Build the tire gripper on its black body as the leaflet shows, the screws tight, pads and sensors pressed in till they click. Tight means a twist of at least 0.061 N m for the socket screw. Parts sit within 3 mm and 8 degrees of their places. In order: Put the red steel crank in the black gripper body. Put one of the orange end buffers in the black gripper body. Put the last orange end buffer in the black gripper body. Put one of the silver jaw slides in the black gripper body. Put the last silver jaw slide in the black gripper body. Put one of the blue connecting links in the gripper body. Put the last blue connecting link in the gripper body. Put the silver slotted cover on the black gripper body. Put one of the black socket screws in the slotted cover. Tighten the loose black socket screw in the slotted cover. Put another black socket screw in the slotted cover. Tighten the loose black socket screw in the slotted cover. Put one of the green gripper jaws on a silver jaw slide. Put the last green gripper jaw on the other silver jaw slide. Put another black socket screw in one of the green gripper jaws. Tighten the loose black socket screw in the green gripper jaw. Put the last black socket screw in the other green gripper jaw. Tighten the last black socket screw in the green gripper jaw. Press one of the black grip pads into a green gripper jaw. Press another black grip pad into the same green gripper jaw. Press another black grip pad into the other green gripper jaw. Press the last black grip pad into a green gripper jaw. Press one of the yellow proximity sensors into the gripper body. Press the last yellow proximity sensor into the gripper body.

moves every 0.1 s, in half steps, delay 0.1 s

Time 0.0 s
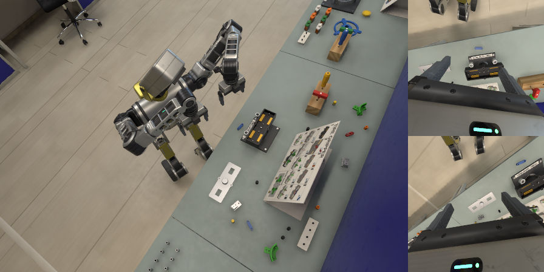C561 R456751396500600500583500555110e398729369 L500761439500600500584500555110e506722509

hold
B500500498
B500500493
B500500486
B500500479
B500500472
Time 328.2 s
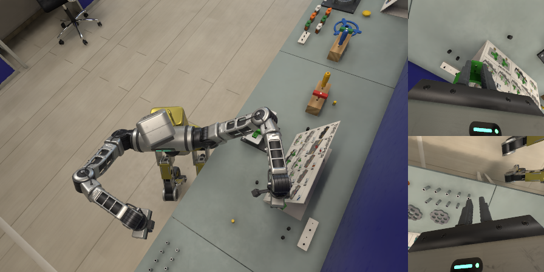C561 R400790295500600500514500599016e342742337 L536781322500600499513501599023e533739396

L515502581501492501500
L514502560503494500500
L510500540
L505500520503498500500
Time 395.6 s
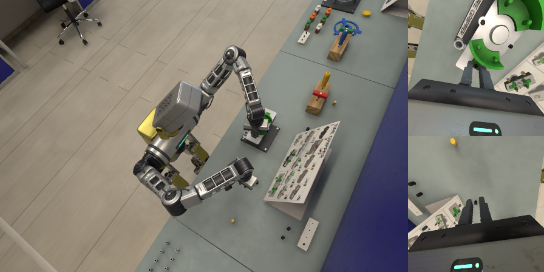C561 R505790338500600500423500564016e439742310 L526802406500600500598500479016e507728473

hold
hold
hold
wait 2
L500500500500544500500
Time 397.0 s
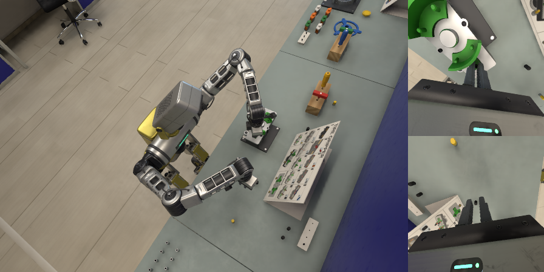C561 R505790338500600500423500564016e439742310 L526802406500600500484500401007e514739476

L500500500500608500500e511520503
L501500499499610499500
L500500500500610500500
L500500500500608500500e510518502
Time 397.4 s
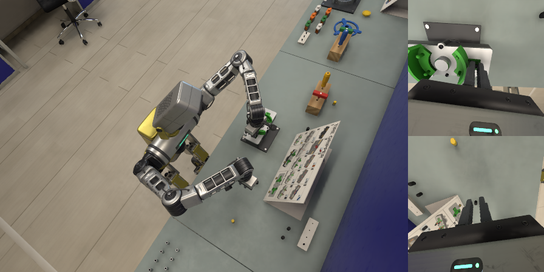C561 R505790338500600500423500564016e439742310 L526802406500600500418500443007e515742477

L500500500500608500500
L500500500500608500500
L500500500500608500500e508518500
L500500500500610500500
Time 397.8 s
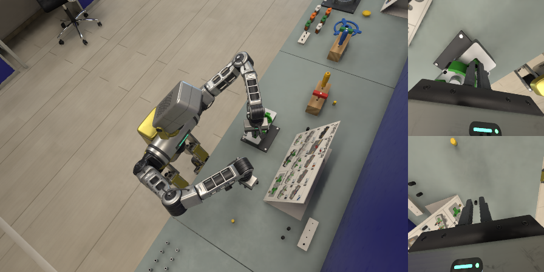C561 R505790338500600500423500564016e439742310 L526802406500600500402500519007e517746477

L500500500499610501500
L500500500500608500500
L500500500500600500500e506514500
L500500500500564500500
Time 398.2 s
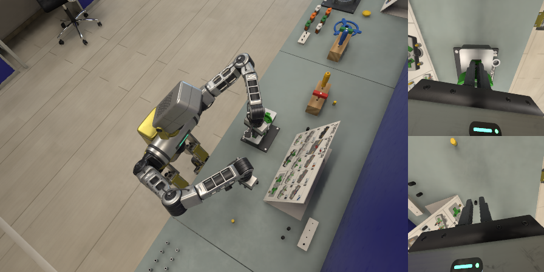C561 R505790338500600500423500564016e439742310 L526802406500600500444500583007e518748478

L500500500500524500500
hold
hold
L500500500500500500514
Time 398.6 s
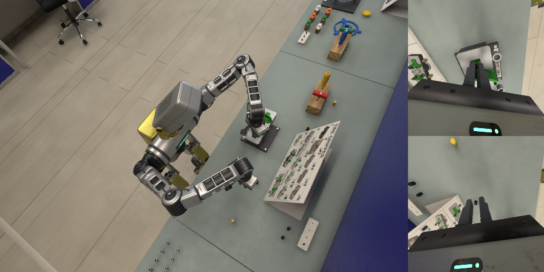C561 R505790338500600500423500564016e439742310 L526802406500600500453500588007e519749478

L500500500500500500509
hold
hold
L500486500
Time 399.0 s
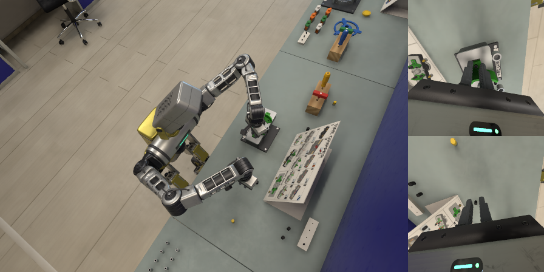C561 R505790338500600500423500564016e439742310 L526802406500600500453500588016e519749478

L500460500
L500456500500476500500
L499476499500434500500e494486500
L500494500500402500500e496490501
